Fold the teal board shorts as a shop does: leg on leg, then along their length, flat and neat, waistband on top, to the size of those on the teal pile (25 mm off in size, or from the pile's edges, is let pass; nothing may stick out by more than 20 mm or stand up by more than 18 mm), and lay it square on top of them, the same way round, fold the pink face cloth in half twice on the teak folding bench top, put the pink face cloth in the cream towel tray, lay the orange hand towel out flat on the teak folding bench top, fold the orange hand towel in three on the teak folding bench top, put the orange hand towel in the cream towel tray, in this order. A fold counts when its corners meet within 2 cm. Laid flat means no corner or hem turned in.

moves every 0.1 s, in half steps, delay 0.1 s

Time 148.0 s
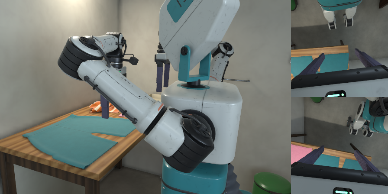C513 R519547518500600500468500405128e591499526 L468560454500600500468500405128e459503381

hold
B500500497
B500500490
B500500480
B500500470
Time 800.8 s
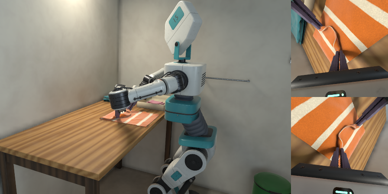C513 R468611638449580468420442482017e555539711 L453612599486580558545558432005e470553484

R488490497 L492492512
R492494497 L496494506
R500498500
R512494503 L506494489
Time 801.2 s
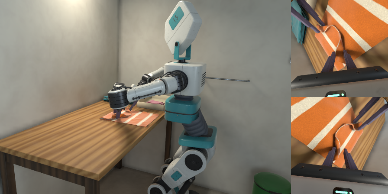C513 R466609638449580468420442482036e553538711 L451610601486580558545557431036e468553486

R524490505 L513488479
R532484508503506497500 L518482472496494500500
R536478513505512491505e518476505 L519478468492486497505
R541474515504516485500 L520474461486482493500
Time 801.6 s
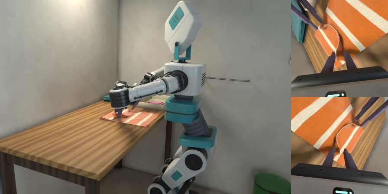C513 R472606639450581470419444484036e556537712 L455607596484581556547556432036e470551483

R546472515506518480510 L523472457481482491510
R543470514507520475500 L523470462477480488500
R537468510507520475500 L519468468478482485500
R522480506504512483500 L511480480487490490500
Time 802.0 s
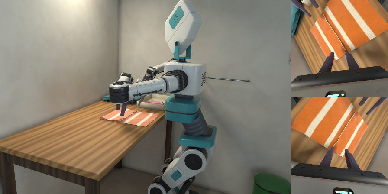C513 R481600642459589481410458494046e558531712 L459600587484589542561542433046e469546483

L504494494
hold
R499500498
L500500500
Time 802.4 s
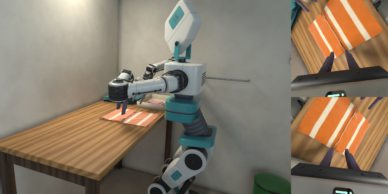C513 R483598643463591483407462497046e557528711 L460599585485591538564538433046e468544485

hold
hold
R506500499501498497500 L505500498497500499500
R514500496500498496503 L513500494497500497500
R523500492501496493500 L520500491494502496500
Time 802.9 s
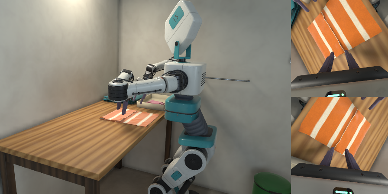C513 R484598643464592483407463496046e556528711 L461599585485592537564537433046e468544485

R533502490502494490504 L529502487491506493504e495488504
R541504484503494486500 L541502484489508490500
R549506483504492483506 L548502481487508490506
R550504480504492483500e484484489 L552504479484508489500
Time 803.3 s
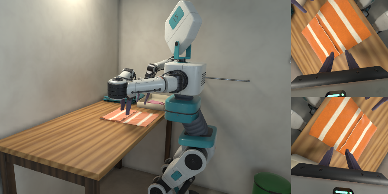C513 R492599640473595483404472492052e556527711 L469599582492595531563528428046e467542486

R550504480503492481500 L553504481484508487500
R549508478504492483500 L551506482486506489500
R546510476503492486500 L552508484488506492500
R543512475503494486500 L553510486490508491500
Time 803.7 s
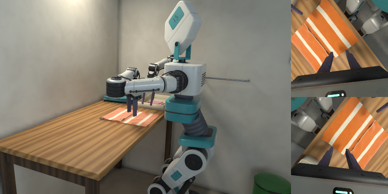C513 R502600636485598484403483486052e552524709 L479600578500598521561517423052e465542490

R541514473503494486500 L551514491490508491500
R537518471502494488500 L552518495490506491500
R535520470502494488500 L549520496491506493500e487502534
R528518475502494488500 L540518498491504495500
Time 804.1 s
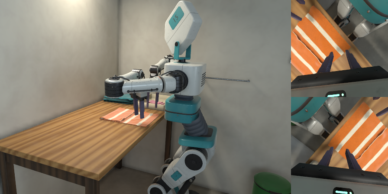C513 R511603630496599485402493481052e546524706 L490603576507599513557507418052e462543496

R522514480500496491500e472498482 L532514499493504494500
R513510485500498496500 L524512500
R509506490501498497500 L515508500497502499500
hold
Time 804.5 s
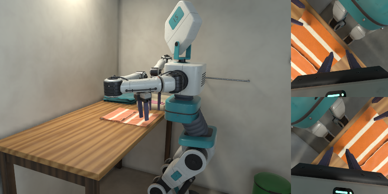C513 R516606625503599487403500477052e540524703 L498606575511599508555500417052e460544501

L501500502499500498500
R500500500
hold
R500502500
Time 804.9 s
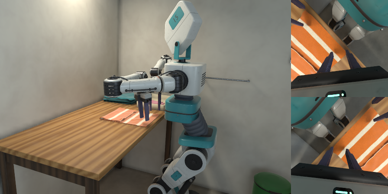C513 R517607624503599487403500477052e539524702 L499607576512599507555499416052e460544503

R500504500 L500502500
R500506500 L500506500
R500512500 L500512500
R500516500 L500518500
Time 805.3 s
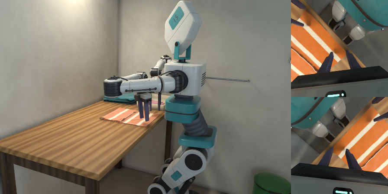C513 R516608624503599487403500477052e538525702 L499607576512599507555499416052e460544502

R502522499 L500522500502500499500
R502524499498500501500 L500524500
R503522501 L500522500
R501518502 L498518501501502502500
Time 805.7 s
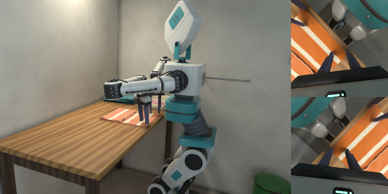C513 R517612624503599486403500477052e538528702 L499612576512599508555500416052e461547502

R498514501 L498514501
R500510500 L500508500500500500500
L500504500
R500500500
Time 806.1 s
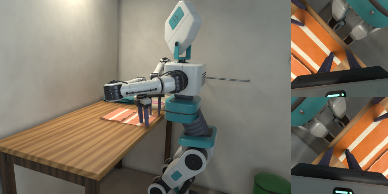C513 R517615624503599486403500477052e538530703 L498615576512599508554500416052e461549502

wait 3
R500502500 L500502500
R500504500
L500502500
R500502500 L500502500
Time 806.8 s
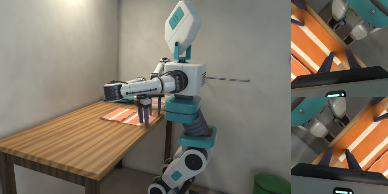C513 R517616624503599486403500477052e537530703 L498615576512599508554500416052e461549501

L500504500
R500504500500502500494 L501504502500500500493
hold
R500504500 L500502500
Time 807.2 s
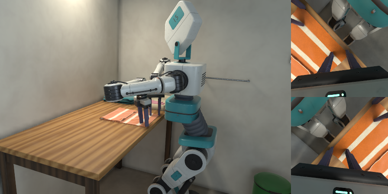C513 R517616624503599486403500478052e537530703 L499616576511599508554500416052e461549502

L500502500500500500504
R502504499
L500504500
R499504498499500498495 L501504502500500500496
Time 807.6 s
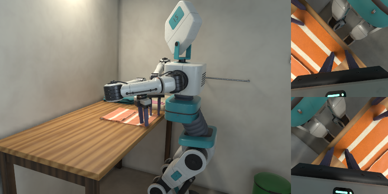C513 R517616624503599486402500478046e537530703 L499616576511599508554500416045e461549502

R497506499 L499502503
R496506500500500500495 L498504505500500500490
R493504499 L496504506
R495504498500498500494 L495502504499500498495
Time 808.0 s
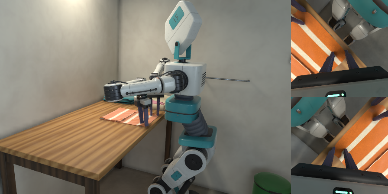C513 R516616624503599486402500478037e537530702 L498616576511599508554501416045e461549502

R493504499 L496502506
R493504499499500498495 L496504506500500500495
R493504499 L496504506
R495504498500500500495 L495502504500500500495
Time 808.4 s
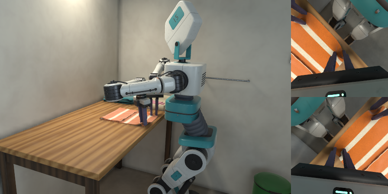C513 R515616624503599486403500477026e536530702 L498616577512599508554500416027e460550503

R493504499 L493504505
R493504499500500500495 L495504504500500500495
R493504499 L496504506
R495504498500500500495 L496504506500500500494
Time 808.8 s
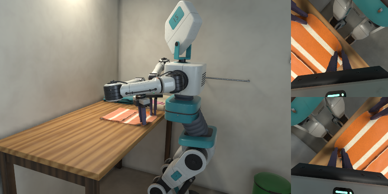C513 R514616623503599486403500477016e535530701 L497616578511599508554500416017e460550504

R493506499 L496504506
R494506501500500500494 L495504504500500500494
R494504501500500500494 L496502506500500500494
R494506501 L496502506
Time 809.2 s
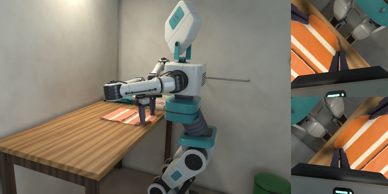C513 R513616623503599486403500477006e535530701 L496616579511599508554500416006e460550505

R491506500 L494504507
R493504499 L493504505
R496504500500500500490 L495504502502498499490
L496504502
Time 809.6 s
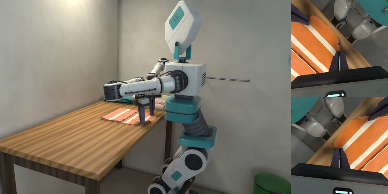C513 R512616623503599486403500477005e534530700 L496616581512599507554500416006e460550506

L498504501500500500500
hold
hold
R497500499 L496500502
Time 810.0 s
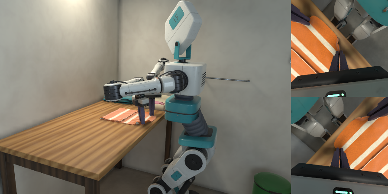C513 R511616623503599486403500477004e534530700 L496616581512599508554500416005e460550506

R496496500 L496494502
R496488502499502498500 L496486502498498501500
R495478502 L495478502497496499500
R489472505499504494500 L489472505496494495500
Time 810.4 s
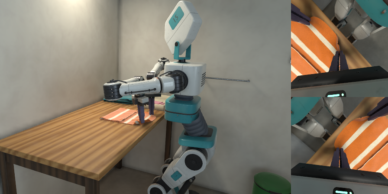C513 R511614623504599486402501478004e534530701 L495614581512599508555500416005e459549506

R484470507500508489500 L483470505492492492500
R480468509500510489500 L479468507492490491500
R480468509500512489500 L478468510493488490500
R480470509499514487500 L475470509494486492500
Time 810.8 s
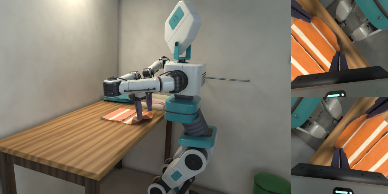C513 R507607625510598485402508484004e535527700 L491607582518598503560492421005e459546508

R480472509499514487500 L474472509492486491500
R478474510499514487500 L474472511492486491500
R478474510499516487500 L473474512492484491500
R478478510498518490500 L472478510493482490500
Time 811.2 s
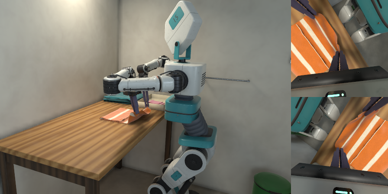C513 R502600627518597482402517495004e534526699 L485600585524597500567483428005e458543510

R474480509498520490500 L472480510496480491500
R472480510498522490500 L472480510496478491500
R473482512498522490500 L470482511494476492500
R471482513497524488500 L470482511494476492500
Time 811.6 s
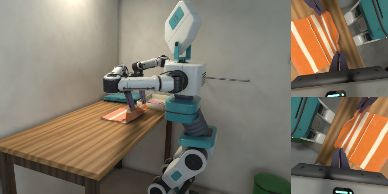C513 R496596629522595477404525510004e533525699 L479595587532595501576475440005e458541512

R469484514495524489500e496496495 L468484512496476491500
R467486514496524491500 L468486512496476491500
R467488514498524490500 L468488512496476491500
R469492514498524490500 L468492512496476491500
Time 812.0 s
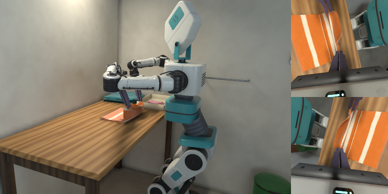C513 R490592631525592470408532524004e532525698 L473592590538592504583468454005e457541513

R469498514496524491500 L466498513496476491500
R469502514497524493500 L464502513496476491500
R467504514497524493500 L464504513496476491500
R467508514497526493500 L463508514499474492500
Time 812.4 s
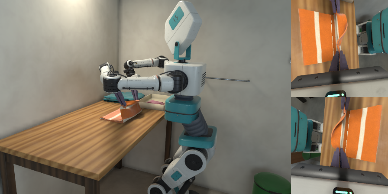C513 R482591635525589462418540541004e531526697 L464591593545589510587459473005e457541515

R467510514495526493500 L463510514499474492500
R467512514495524493500 L463512514497476493500
R467514514495524493500 L463514516497476493500
R468516512497524493500 L464516513499476494500
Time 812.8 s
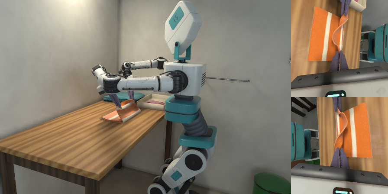C513 R476593637522586455428546552004e530530697 L457593596548586516588454488005e457543517

R470516511497524493500 L468518512499478494500
R470520511496520495500 L470520511499480494500
R471526513496516495500 L471524513498482495500
R473528512498516495500 L473530512498484495500
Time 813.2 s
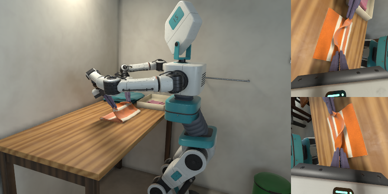C513 R468598640518583448442552563004e528533696 L449598599549583525585448505005e457546519

R474532511498516495500 L474532509499484494500
R476532510497514497500 L475532509499486494500
R479532507497512497500 L478530510500488496500
R481526506499510498500 L484528507499490498500
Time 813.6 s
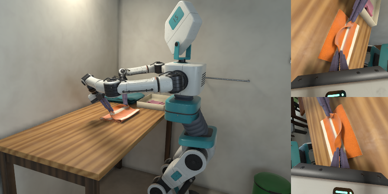C513 R462605643515581444451556567004e526538694 L443605601551581529581444514005e457549523

R487522506499508498500e493504494 L489522505500492500500
R493516503499506498500e496502495 L491516504500494500500
R495508502 L494510501
R496504502500502500500 L498504501499498498500
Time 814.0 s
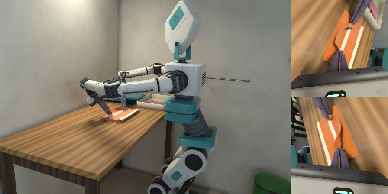C513 R460609644514580442455557569004e524540693 L441609603550581532580443518005e457552525

hold
L500500500
hold
R500500500500500500516 L502500499500500500515
R504496494 L507496501
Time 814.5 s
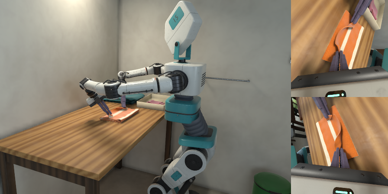C513 R460610644513580442455557569004e524541693 L441609603550580532580443519005e457552525

R507492491500500500532 L512490502500500500531e500492489
R508488488 L512488503e500488489
R508490488 L512490503
R506494493 L508496503
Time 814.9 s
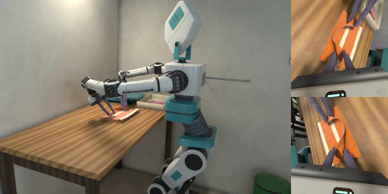C513 R461608642513580442455557569036e525540693 L443608603550580532580443519036e457550523

R500498500 L500498500
R493494509 L488494498
R487488521 L476488495
R482482530505496502500 L468482492500506504500
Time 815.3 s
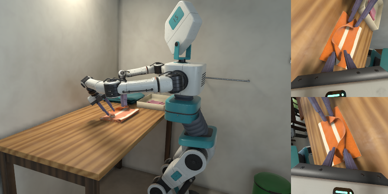C513 R460606643513580442455557569036e525539694 L442606603550580532580443519036e457550524

R479480533511488504505 L462478488496510511505
R477476538518484507500 L457474486493514518500
R476474541523482512507 L455474487493518523508
R482474534520484511500 L466476491494516522500
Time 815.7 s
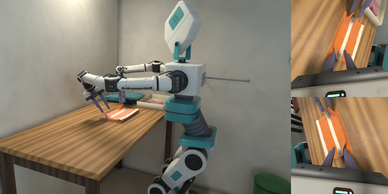C513 R456601651514586451447548570038e521536689 L433601600544586525587452513036e456545529

R488480523516488511500 L475480493495512519510
R488482518513490510500 L480482494496510517500
R490484517512492508500 L482484495496510515500
R493490509509496505500 L488490497
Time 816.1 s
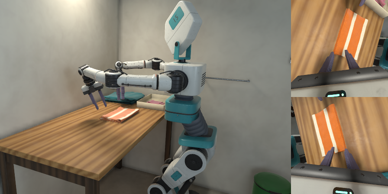C513 R453597656512592462438536569043e520530687 L428597599535592519593463507046e456539532

R499496503503498503503
hold
hold
hold
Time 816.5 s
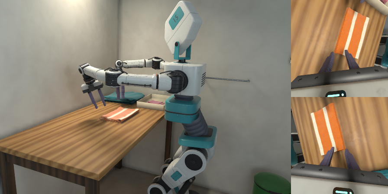C513 R452596657510593466435532569046e520529688 L426596598532593517594467505046e456538532

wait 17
R500500500502498499500 L500500500501502502500
R500502500504496498503 L500500500502504504503
R500502500508492499500 L500500500504506505500
R500502500513486499505 L502500499505510507506
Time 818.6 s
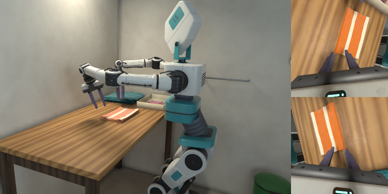C513 R452596657511594467434532568046e520529687 L426596598531594517595468503046e456538531

R499502498514482498500 L504502500506512508500
R498504496516480497504 L505504502506514508503
R498506496519480498500 L507506501508516509500
R499508494521478498503 L509506500508516509503
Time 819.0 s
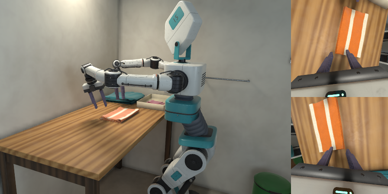C513 R452597656516596479426526563055e516527681 L427596599527594519596474493055e456538528

R498508490521478498500 L511508500507516510500
R498512490519478498503 L512512503507516510503
R500520485512478503500 L517518508507520510500
R504526479508480508500 L517524510504524509500
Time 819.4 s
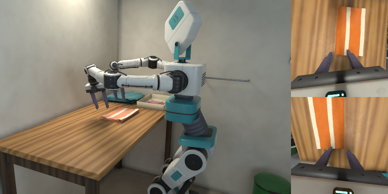C513 R452599655520598497417518553061e512526674 L429598599522595521596483480061e456539522

R507528477503484507500 L519528514503522507500
R508526479502486505503 L518530512502516505503
R506522484502490504500 L513522510502512504500
R504514489501494502500 L507512506501508502500
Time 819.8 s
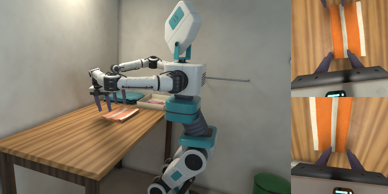C513 R453605650515599503410512541064e512526675 L434604601519596521593489464064e456542521

R502506495 L504506505
R501502497
hold
hold
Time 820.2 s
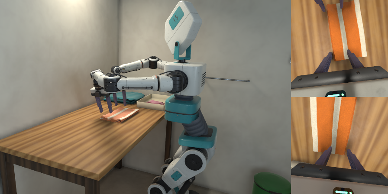C513 R454607648514599504409511539064e512526675 L435606602519596520592490461064e456543522

R500504500 L499504498
R500508500 L499510498
R498516501 L500518500
R498522501499500503500 L498522501
R498524501 L498524501497500499500
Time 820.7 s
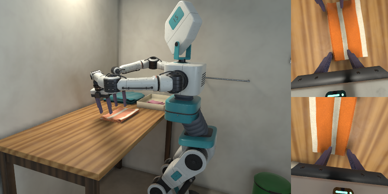C513 R454609648514599504409511539064e512527675 L434608602519596520592490461064e456544522

R499522503 L498524501
R499518503 L497518499
R498512501 L499512498
hold
